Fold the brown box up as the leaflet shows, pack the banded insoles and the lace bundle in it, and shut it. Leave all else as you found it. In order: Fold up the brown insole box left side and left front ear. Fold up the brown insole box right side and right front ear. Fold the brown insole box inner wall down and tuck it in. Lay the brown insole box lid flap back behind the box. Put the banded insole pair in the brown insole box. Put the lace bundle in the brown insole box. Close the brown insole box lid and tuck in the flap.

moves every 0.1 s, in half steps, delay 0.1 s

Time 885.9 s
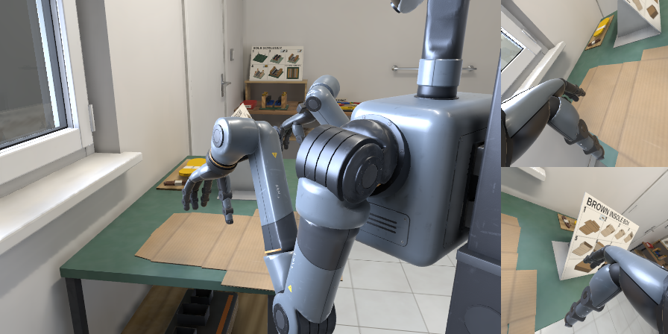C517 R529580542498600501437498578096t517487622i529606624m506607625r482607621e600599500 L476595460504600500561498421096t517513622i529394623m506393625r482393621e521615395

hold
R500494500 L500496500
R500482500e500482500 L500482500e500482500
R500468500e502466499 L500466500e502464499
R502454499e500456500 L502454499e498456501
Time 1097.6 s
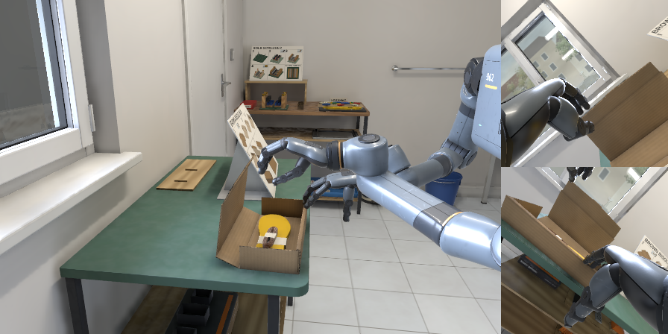C517 R551612501463593506408463509096t517487622i529604624m506607624r482607621e662583551 L509573465437576515571564473035t516480624i526427625m506429624r485429622e596573371

L503494500491500464500t500498500i500502500m500499500r500500499
L490492503491502464500t500498500i500502500m500498500r500500499
L481490504493502463500t500501500i500498500m500495500r500497500
L475492506493500463500t500512500i501488500m500487500r499488500
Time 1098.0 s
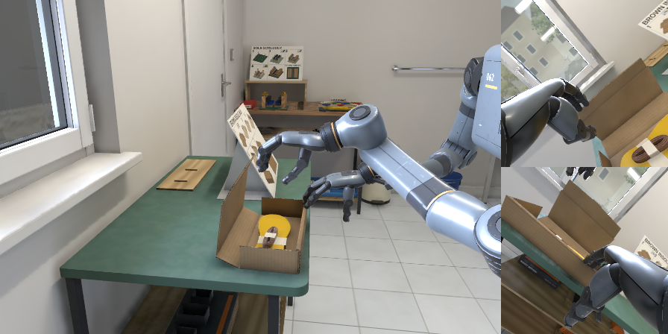C517 R551612501463593506408463510096t517487622i529604624m506607624r482607621e662583551 L510572465460591511585541468044t516483624i526423625m506423625r485423621e588568374

L473494507493498466500t500516500i502484500m500484500r499484500
L477494506494500472500m500489500
Rm500487503 L481496504496500478500e472474516
L486500501498500487500e483482507
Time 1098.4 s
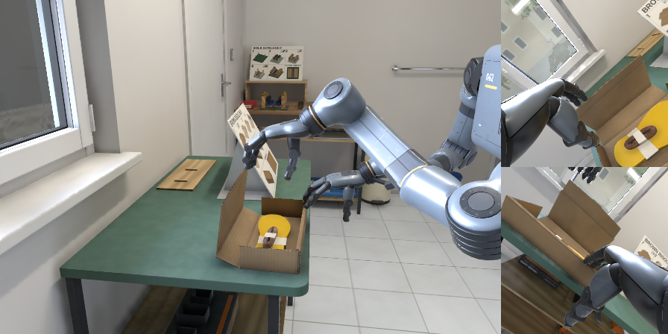C517 R551612501463593506408463509096t517487622i529604624m506607624r482607621e663583551 L507571466481598507592520467074t516498624i528408625m506407625r483408621e580562380

hold
hold
hold
L482500506500500507500t501495500i499505500m500506500r501506500
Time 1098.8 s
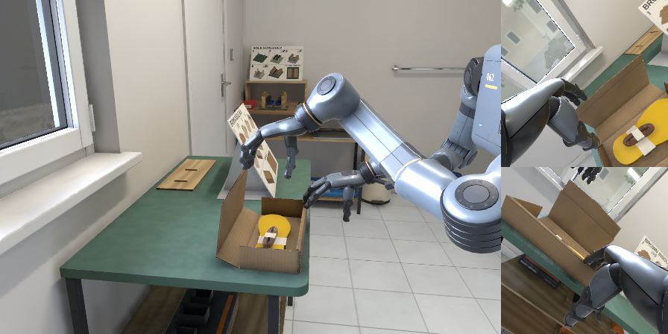C517 R551612501463593506408463510096t517487622i529604624m506607625r482607621e663583551 L507571465483598506593519467075t516499624i528407625m506407625r483407621e580561380

Rm500487502 L467498509503498515500t501489500i499511500m500511500r501512500
L452496512505498521500t500489500i499512500m500512500r501513500
L445498513505498524500t500489500i499512500m500512500r501511500
L451510511505498524500t500490500i499512500m500512500r501511500
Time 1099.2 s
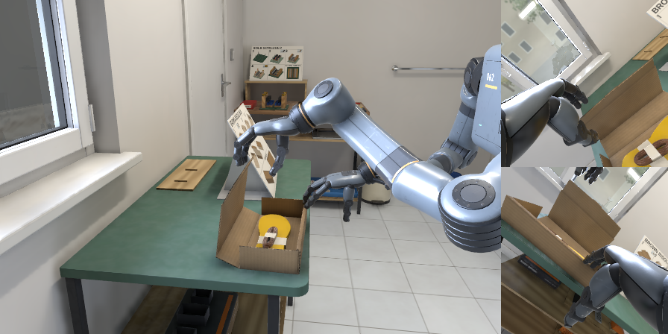C517 R551612501463593506408463510096t517487622i529604624m506607625r482607621e663583551 L499569467470595509590531469055t517489624i527418625m506418625r484419621e579562381

L459524508504498519500t500491500i500505500m500505500r500505500
L469532505503500515500t500492500i499505500m500505500r500505500
L477534506503500510500t500498499i500503499r501506500
L482532506502500506500t501488497i499511498m500506498r501508500
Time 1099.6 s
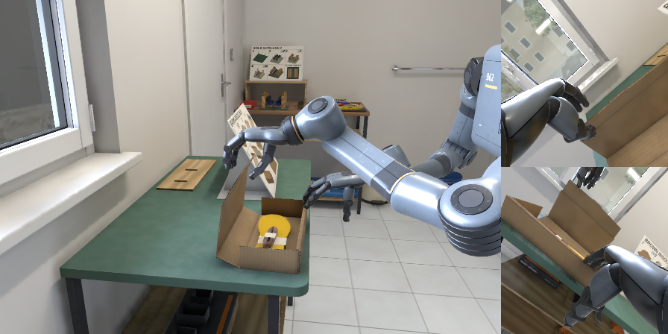C517 R551612501463593506408463510096t517487622i529604624m506607624r482607621e663583551 L491574469457590511585544471035t517479624i526428625m506427625r485428621e581565383

L485526506t500497500i500504500m500504500r500503500
L486524505501500502500i500503501m500505501r500505500
L487522502500500503500t499500501i500502501m500503501r500505500
Lt500498500i500504500m500505500
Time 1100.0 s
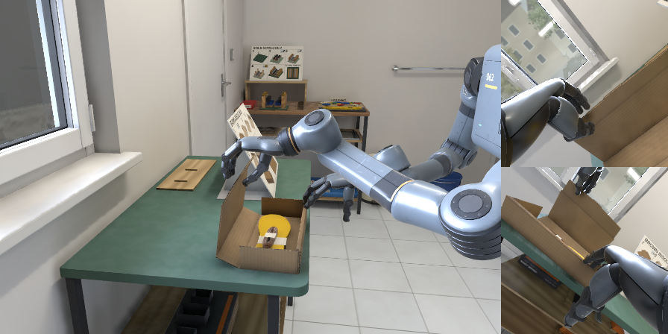C517 R551612501463593506408463509096t517487622i529604624m506607624r482607621e663583551 L489578470455589511584546471026t517475623i525433625m506433625r486435621e582567384

L494506502t500496500i499506500m500506500r500505500
L494506502502500499500t500496500i500505500r500505500
Li500505500m500505500r500505500
Lt500496501i499506500m500506500r500505500
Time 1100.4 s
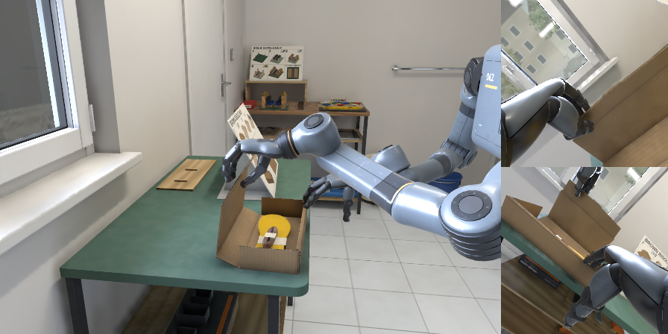C517 R551612501463593506408463509096t517487622i529604624m506607624r482607621e663583551 L488578470455588512584547471015t517471623i525440625m506439625r486441621e582567384

Lt500496500i499505500m500506500r500505500
Lt500495500i499506500m500506500r500505500
Lt500494500i499506500m500506500r500505500
Lt500495500
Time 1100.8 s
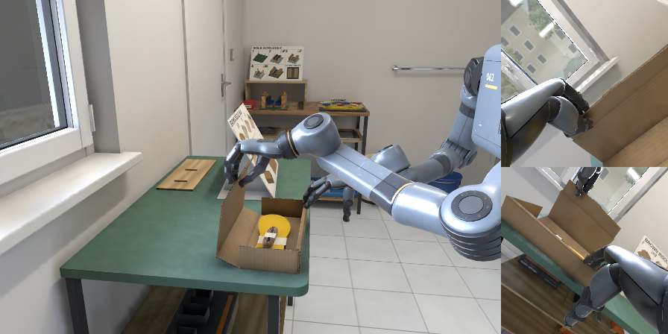C517 R551612501463593506408463509096t517487622i529604624m506607624r482607621e663583551 L488578470455588512584547471003t517466624i524446625m506446625r487447621e582567384

Lt500495500m500503499
Lt501492497i499507497m500503498r500504500
Lt502479491i499514494m500506496
Lt504468484i498520490m500509495
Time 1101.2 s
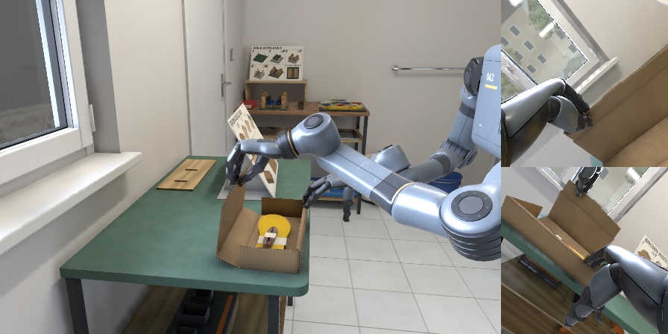C517 R551612501463593506408463509096t517487622i529604624m506607624r482607621e663583551 L488578470455588512584547471000t517463623i524448625m506449624r487450621e582567384

L488506504500500503500t505467483i498520490m500509495r500506497
L475512506501500504500t505468484i498521490
L460518509501500509500r501507497e493498515
L445526513503500515500r500506497e494500522
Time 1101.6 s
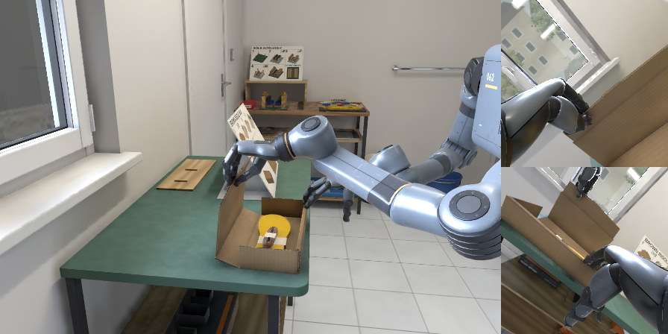C517 R551612501463593506408463509096t517487622i529604624m506607624r482607621e663583551 L484580471451586512582550471000t517462623i524448625m506449624r487450621e582567386

L441532513504500519500
L445540510505500521500
L450546506505500521500
L454552508504500522500
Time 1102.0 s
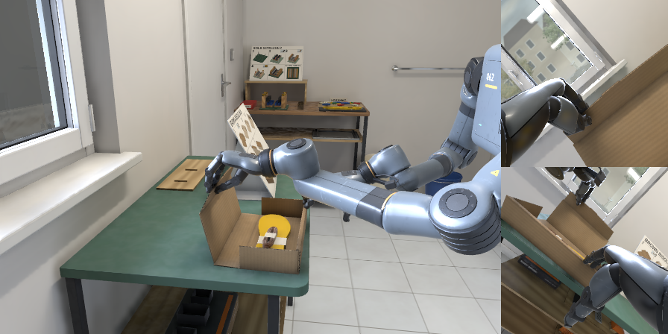C517 R551612501463593506408463509096t517487622i529604624m506607624r482607621e663583551 L472586473439578515573563473000t517461623i524448625m506449624r487450622e582569393

L459556508503500518500
L465560506503500510500
L472558506502500506500
L477556506500500500500
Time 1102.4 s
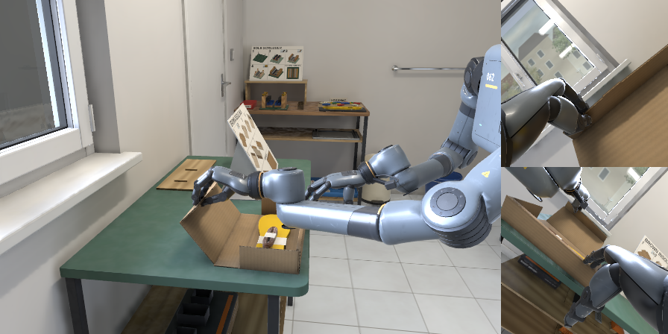C517 R551612501463593506408463509096t517487622i529604624m506607624r482607621e663583551 L465593475431571516566571474000t517461623i524448625m506449624r487450621e582570400

L482550506499500496500
L486544505
L491538501499500496500
L497532500
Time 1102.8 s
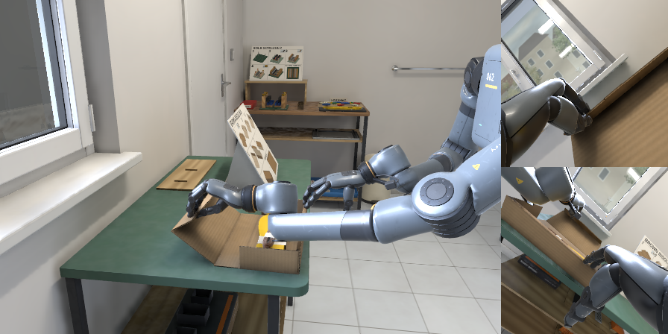C517 R551612501463593506408463510096t517487622i529604624m506607624r482607621e663583551 L462601475431570516566571474000t517462623i524448625m506448624r487451621e580568405

L502528499498500494500
L504522502
hold
L504520505
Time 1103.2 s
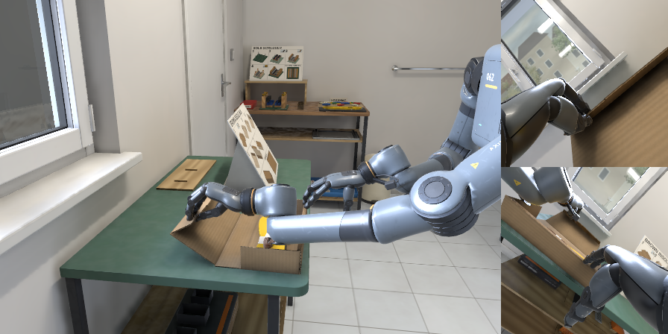C517 R551612501463593505408463510096t517487622i529604624m506607624r482607621e663583551 L462602475431571516566570474000t517462623i524447625m506448624r487451621e580568406

Li498523489m500510496
hold
hold
L505520504
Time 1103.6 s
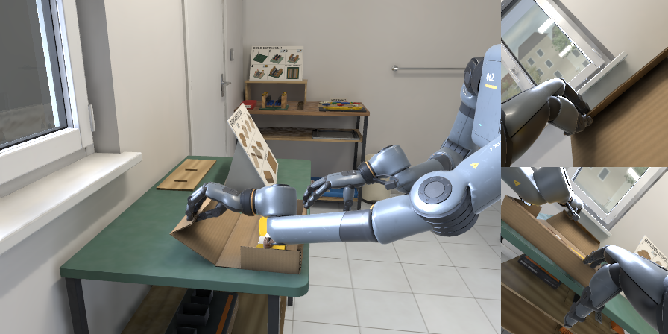C517 R551612501463593505408463510096t517487622i529604624m506607624r482607621e663583551 L462602475431571516566570474000t517462623i524447626m506448625r487451621e580568406

L507522503
Rm500486502 L510524503
L511524502i498522489m500511494r500505498
L510524503
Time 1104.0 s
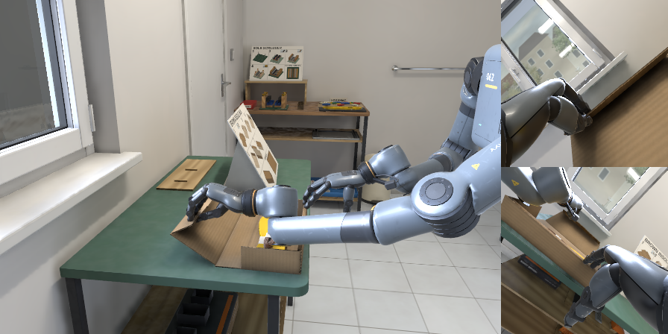C517 R551612501463593505408463510096t517487622i529603624m506607624r482607621e663583551 L462603474431570516566571474000t517462623i524446626m506447625r487450621e581568405

L508524504
L505516506
L503504508
L503490508
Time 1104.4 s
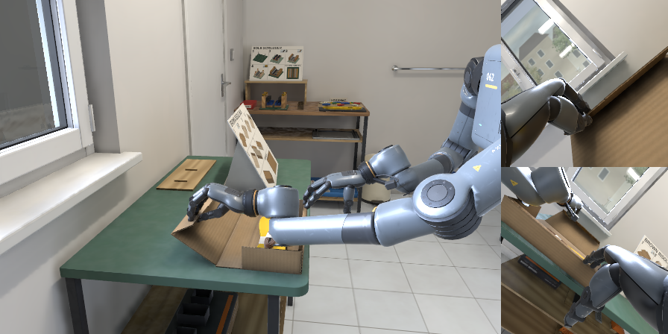C517 R551612501463593505408463510096t517487622i529603624m506607624r482607621e663583551 L463602474431571515566570474000t517461623i524446626m506447625r487450622e581569404

L505476506500500493500e505506486
Rm500486503 L512466503501500492500
L520460500499500491500
L524458500499500491500
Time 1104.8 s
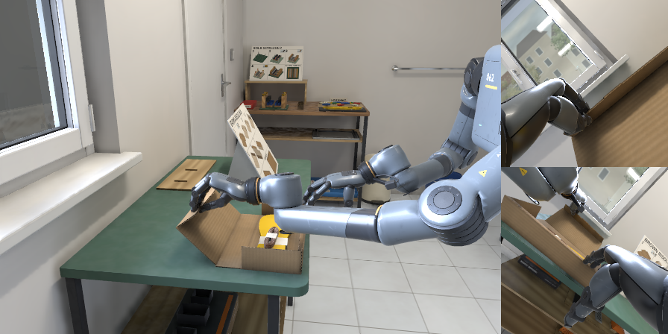C517 R551612501463593505408463510096t517487622i529604624m506607625r482607621e663583551 L466594474434573515569568474000t517461623i524447625m506449624r487451621e583571400

L523458498499500488500
L520460500497500490500i498521490m500509496r500506497
Rm500486502 L518464502499500491500t503476489i499516493m500507497r500505498
L516472501499500491500t501492497i500506498m500502499r500502499
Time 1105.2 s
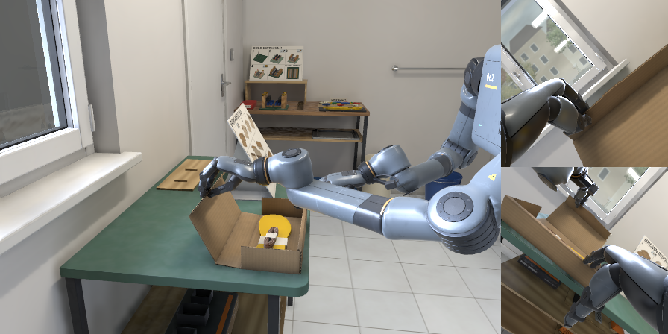C517 R551612501463593506408463510096t517487622i529604624m506607625r482607621e663583551 L472585473439578515573563473000t517461623i524448625m506449625r487450622e583570394

L516476501497500490500t500501500i500499500m500500499r500500499
L516470501498500484500t500501500i500499500m500499499r500499500e486480481
L514466499498500480500e478472484
Rm500487502 L510468497494500475500t500499500i500499500m500499500r500499500
